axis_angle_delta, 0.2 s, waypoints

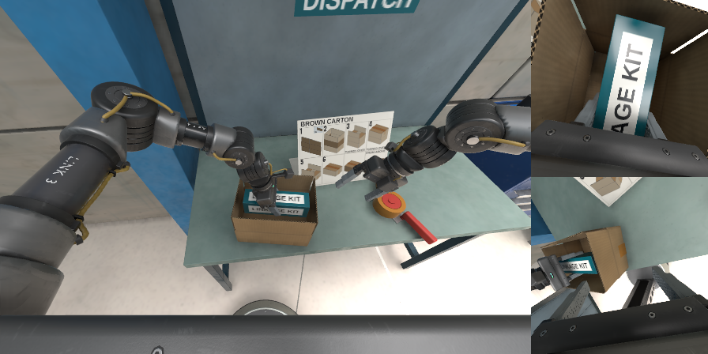R 460 -269 1102, 4 47 -88, -8 -88 -47, 110. L 480 -42 986, -3 -37 -93, -100 9 0, 58. Base. Head 0 52. Camera 126 -1 1588, 62 0 -78, 0 -100 0

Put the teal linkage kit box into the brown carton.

right position: 0.0 0.0 0.0
left position: -0.1 0.1 -4.4; rotation: -0.64 -0.65 0.40 0.2; gripper: 4.8
base: 0.0 0.0 0.0
